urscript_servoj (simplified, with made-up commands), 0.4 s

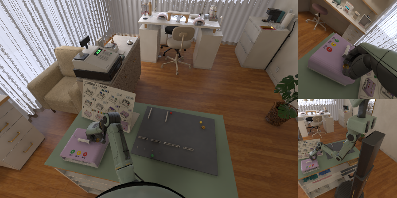R joints -12 16 90 31 -83 -52, 593 224 109, 1 3 -100, 40 91 3, 17, tips 19 40 148, 31 75 150, 8 75 150, -13 48 77. Torso joints 769. Base. Camera 110 -14 921, 69 -11 -72, -16 -99 0
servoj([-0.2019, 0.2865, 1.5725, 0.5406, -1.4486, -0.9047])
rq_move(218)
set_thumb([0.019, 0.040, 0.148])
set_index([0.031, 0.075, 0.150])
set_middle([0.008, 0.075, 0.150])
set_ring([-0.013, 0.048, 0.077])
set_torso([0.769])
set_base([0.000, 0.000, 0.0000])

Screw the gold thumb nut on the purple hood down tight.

servoj([-0.3135, 0.1633, 1.7428, 0.1970, -1.2566, -0.3025])
rq_move(253)
set_thumb([0.022, 0.062, 0.141])
set_index([0.029, 0.063, 0.146])
set_middle([0.007, 0.064, 0.145])
set_ring([-0.013, 0.049, 0.072])
set_base([0.000, 0.000, -0.0003])
